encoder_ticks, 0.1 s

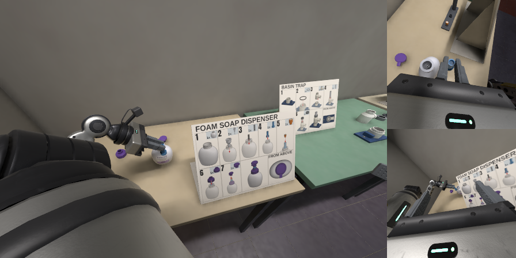R joints 20 26 3 136 -78 74 0, 323 -73 378, 12 99 -7, 90 -14 -40, 110. L joints -49 26 60 138 86 -71 143, 265 378 169, 68 -31 -67, -42 -91 -1, 16. Torso joints 484. Base. Head 43 40. Camera 102 58 527, 56 53 -64, 68 -73 0
2271,2343,2084,3600,1164,2893,2050,110,1495,2339,2727,3614,3028,1236,3672,16,484,0,0,2048,2537,2498

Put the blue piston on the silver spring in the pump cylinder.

2270,2343,2084,3601,1164,2893,2050,110,1494,2339,2730,3603,3034,1234,3660,12,484,0,0,2048,2537,2497
